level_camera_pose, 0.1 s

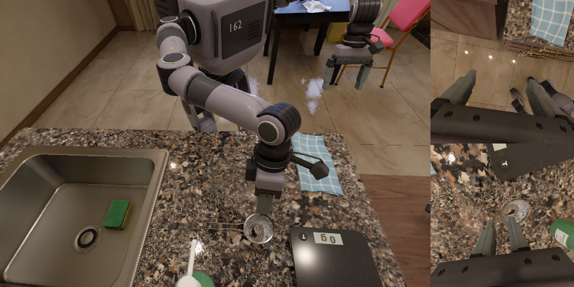R 83 459 215, -4 97 -22, -19 -22 -96, 26. L 396 425 604, -2 97 -25, -100 0 8, 94. Camera 1452, -4 75 66, 100 6 0
R521615304496597478481478404026 L599606401498597475400500508094

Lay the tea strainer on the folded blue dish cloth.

L601604404498597475400500508094
